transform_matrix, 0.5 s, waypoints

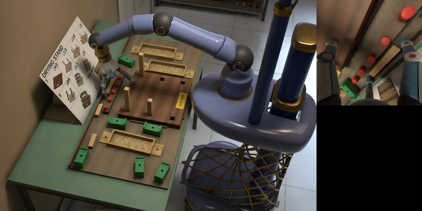R 589 71 47, -29 -4 -95, 95 13 -30, 142, tips 0 -82 147, 71 41 146, -71 41 146. Base. Camera -87 1312 1420, 24 -63 -74, -93 -36 0
matrix: -0.134 0.946 -0.294 0.589 0.991 0.128 -0.042 0.071 -0.002 -0.297 -0.955 0.047; gripper: 0.142; thumb: 0.000 -0.082 0.147; index: 0.071 0.041 0.146; middle: -0.071 0.041 0.146
base: 0.000 0.000 0.000

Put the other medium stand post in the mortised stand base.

matrix: -0.134 0.947 -0.291 0.590 0.991 0.128 -0.041 0.071 -0.001 -0.294 -0.956 0.040; gripper: 0.135; thumb: 0.000 -0.074 0.147; index: 0.063 0.037 0.146; middle: -0.063 0.036 0.146
